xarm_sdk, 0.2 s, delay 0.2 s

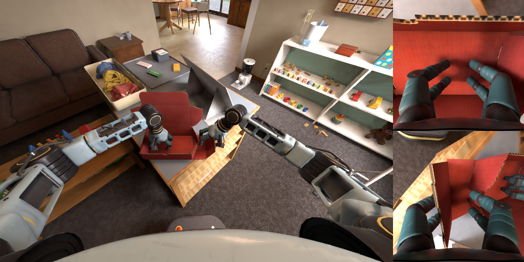R 473 -69 864, 3 47 -88, 5 88 47, 40, tips 19 -29 131, 19 27 131, -19 28 131, -19 -29 131. L 482 152 837, 1 1 -100, 5 100 1, 32, tips 18 27 130, 19 -22 130, -19 -22 130, -19 25 130. Base. Head -3 53. Camera 124 -5 1416, 61 -3 -79, -5 -100 0
right.set_servo_cartesian([473.4, -68.9, 863.6, 151.9, 0.0, 176.8])
right.set_gripper_position(303)
right.move_thumb(18.7, -28.6, 131.1)
right.move_index(18.6, 27.5, 131.3)
right.move_middle(-18.6, 27.7, 131.0)
right.move_ring(-18.6, -28.9, 131.2)
left.set_servo_cartesian([481.8, 151.7, 836.5, 179.7, 0.4, 177.0])
left.set_gripper_position(246)
left.move_thumb(18.5, 26.7, 130.1)
left.move_index(18.6, -21.9, 129.6)
left.move_middle(-18.6, -22.1, 129.8)
left.move_ring(-18.6, 24.7, 130.2)
base.move(0.0, 0.0, 0.0)
head.move(-2.9, 52.6)

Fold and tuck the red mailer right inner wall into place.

right.set_servo_cartesian([475.9, -56.4, 862.6, 154.8, 0.0, 176.8])
right.set_gripper_position(301)
right.move_thumb(18.7, -28.2, 131.8)
right.move_index(18.6, 27.9, 131.3)
right.move_middle(-18.6, 27.7, 131.1)
right.move_ring(-18.6, -29.0, 131.1)
left.set_servo_cartesian([481.4, 152.2, 825.1, 179.9, 0.4, 177.1])
left.set_gripper_position(288)
left.move_thumb(18.4, 27.0, 130.8)
left.move_index(18.6, -26.9, 131.3)
left.move_middle(-18.6, -26.1, 131.1)
left.move_ring(-18.6, 26.3, 130.6)
